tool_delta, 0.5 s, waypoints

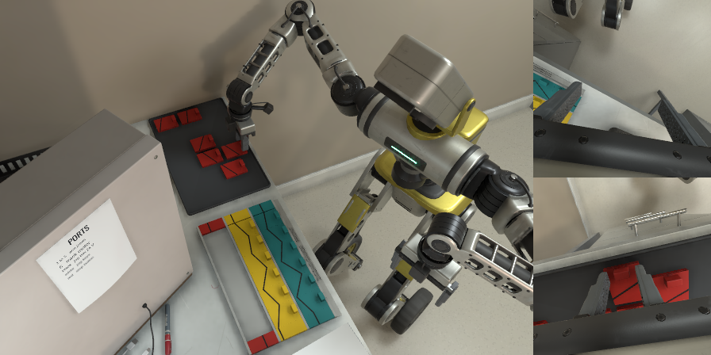R -69 1141 1012, 0 100 -1, 41 0 -91, 38. L 339 979 460, 0 100 0, 69 0 -72, 110. Base. Camera 1176, 1 80 61, 100 -1 0

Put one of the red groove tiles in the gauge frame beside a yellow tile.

R500500506 B500500500
